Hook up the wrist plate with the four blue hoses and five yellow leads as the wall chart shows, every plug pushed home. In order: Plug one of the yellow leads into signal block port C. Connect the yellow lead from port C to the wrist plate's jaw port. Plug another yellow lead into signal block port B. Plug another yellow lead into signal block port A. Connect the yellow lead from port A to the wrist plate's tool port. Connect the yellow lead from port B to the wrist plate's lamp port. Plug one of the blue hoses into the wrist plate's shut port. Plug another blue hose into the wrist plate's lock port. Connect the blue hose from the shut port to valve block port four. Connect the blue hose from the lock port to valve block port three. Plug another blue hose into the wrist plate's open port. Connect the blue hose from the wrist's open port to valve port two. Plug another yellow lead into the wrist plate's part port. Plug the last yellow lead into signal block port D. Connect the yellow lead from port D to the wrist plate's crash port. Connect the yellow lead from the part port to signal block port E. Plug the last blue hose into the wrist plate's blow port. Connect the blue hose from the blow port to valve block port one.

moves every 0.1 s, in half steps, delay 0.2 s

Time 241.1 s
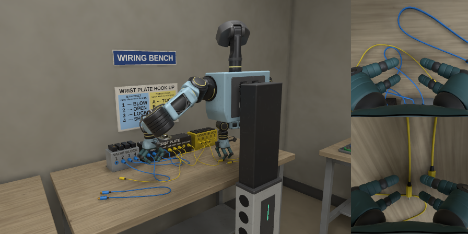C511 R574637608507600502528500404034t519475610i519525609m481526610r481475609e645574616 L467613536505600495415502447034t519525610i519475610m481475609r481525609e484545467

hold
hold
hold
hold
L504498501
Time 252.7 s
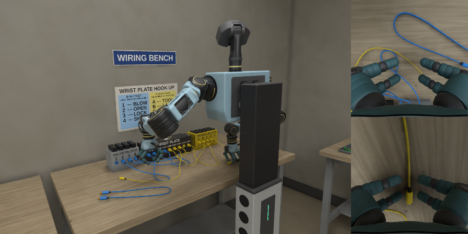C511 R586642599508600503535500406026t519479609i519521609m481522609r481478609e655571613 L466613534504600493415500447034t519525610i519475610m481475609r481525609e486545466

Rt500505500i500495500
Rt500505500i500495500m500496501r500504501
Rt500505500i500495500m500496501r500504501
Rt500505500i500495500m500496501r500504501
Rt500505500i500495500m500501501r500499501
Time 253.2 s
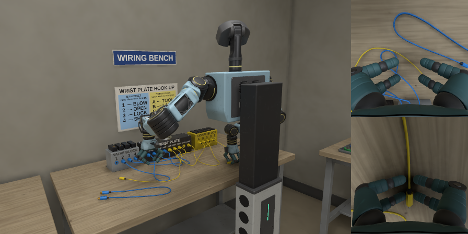C511 R586643599508600503535500406010t519488609i519513609m481515608r481485608e655571613 L466613534504600493415500447034t519525610i519475610m481475609r481525609e486545466

Rt500505500i500495500m500502501r500498501
Rt500505500i500495500
Rt500505500i500495500
Rt500506499i500494499
Rt500503497i500497497m500499500r500501500
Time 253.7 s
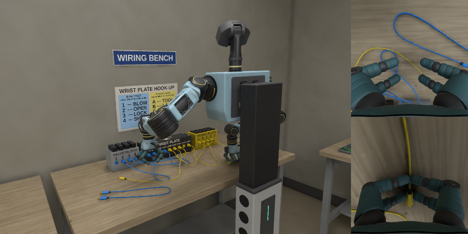C511 R586643599508600503535500406000t519494610i519508610m481513608r481487608e655571613 L466613534504600493415500447034t519525610i519475610m481475609r481525609e486545466

Rt500506495i500491493m500493497r500507497
Rt500509491i500486488m500488493r500512493
Rt500510491i500485487m500488492r500512492
hold
Ri500486488
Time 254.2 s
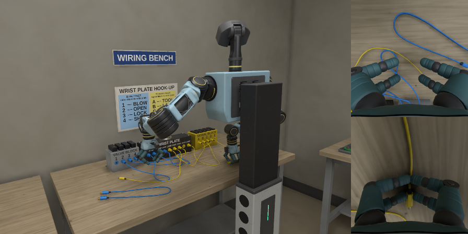C511 R586643599508600503535500406000t519495610i519508610m481512607r481488607e655571613 L466613534504600493415500447034t519525610i519475610m481475609r481525609e486545466

R502490500
R502466500m500489493
R495432503500504500500
R484398507500512500500
R460392517500528500500
R431410532500548500500
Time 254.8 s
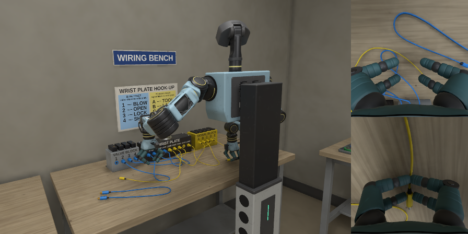C511 R586639599508600503535500406000t519496609i519507609m481512607r481488607e655570614 L466613534504600493415500447034t519525610i519475610m481475609r481525609e486545466

R404442543500566498500
R388468552500576498500
R380486555500582498500
R375494556500582498500e370544477
R375496556500584500500
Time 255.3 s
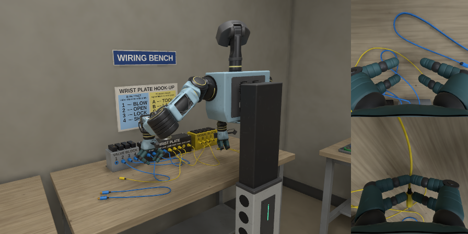C511 R570623607509600500497500400000t519496609i519507609m481512607r481488607e643576614 L466613534504600493415500447034t519525610i519475610m481475609r481525609e486545466

R374496555500584500500
R371498557500584500500
R371500559502582500500
R376514564502574500500
R387534568502562502500
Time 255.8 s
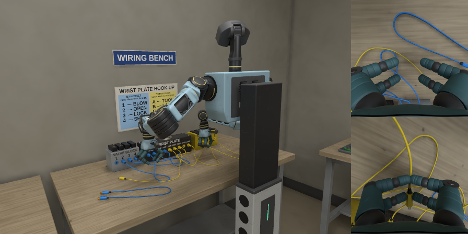C511 R544623618509599494443500418000t519496609i519507609m481512607r481488607e616582611 L466613534504600493415500447034t519525610i519475610m481475609r481525609e486545466

R407544572502542502500
R430542568504524503500
R457528555
R479514535503504505500
R493506517
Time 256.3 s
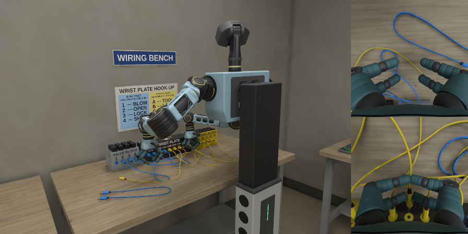C511 R525629630508599490419501442000t519496609i519507609m481512607r481488607e594576612 L466613534504600493415500447034t519525610i519475610m481475609r481525609e486545465

hold
hold
hold
hold
hold
R496500509
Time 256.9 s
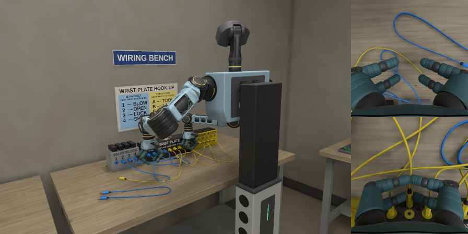C511 R522631634506599491418500443000t519496609i519507609m481512607r481488607e591574613 L466613534504600493415500447034t519525610i519475610m481475609r481525609e487545465

R490502519
R488502522500502500500
R488502520
R488498518
R491498517
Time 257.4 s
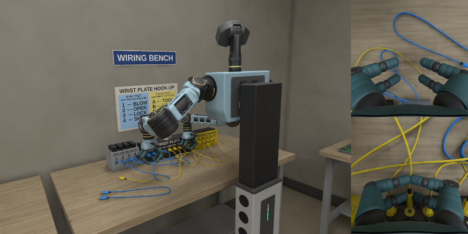C511 R520631637506599491418500443000t519496609i519507609m481512607r481488607e589572614 L466613534504600493415500447034t519525610i519475610m481475609r481525609e487545465

R490498519
R490498521
R488498520
R490498521
hold
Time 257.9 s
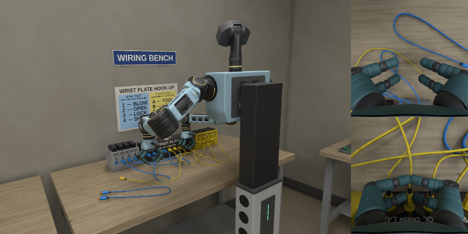C511 R518631639506599491417500444000t519496609i519507609m481512607r481488607e585569616 L466613533504600494415500447034t519525610i519475610m481475609r481525609e486545465

hold
R499500504
R504500499
R505500497500500500500
hold
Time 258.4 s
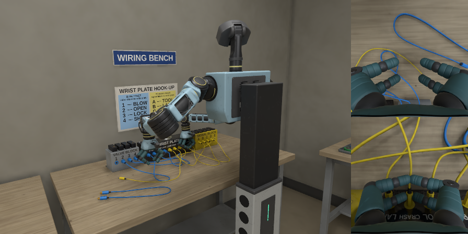C511 R518631640506599492417500444000t519496609i519507609m481512607r481488607e584568616 L466612533504600494415500447034t519525610i519475610m481475609r481525609e486545465

hold
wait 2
Rt500506494i500488491m500491494r500509494
Rt500496498i500500496m500500498r500501498
Rt500486500i500513500m500510502r500490502
Rt500482501i500519501m500513502r500487502
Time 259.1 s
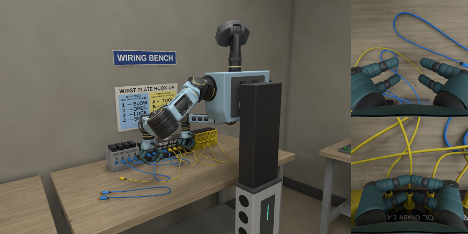C511 R518631640506599492417500444000t519495609i519507609m481512607r481488607e585569616 L466613534504600493415500447034t519525610i519475610m481475609r481525609e486545466

Rt500483502m500514503r500486503
Rm500513502r500487502
Rt500496500i500504500m500511502r500490502
Rr500491502
R504494499m500508502
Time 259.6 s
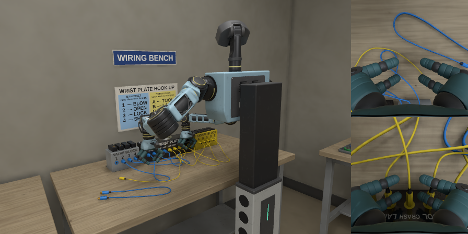C511 R518631640506600492417500444032t519476610i519524610m481523608r481477608e585569616 L466613534504600493415500447034t519525610i519475610m481475609r481525609e486545465

R504482499
R510464490m500508502r500492502
R519448473502500500500r500494502
R533444455502500502500m500501500r500499500
R541454443504500503500m500500499r500501499
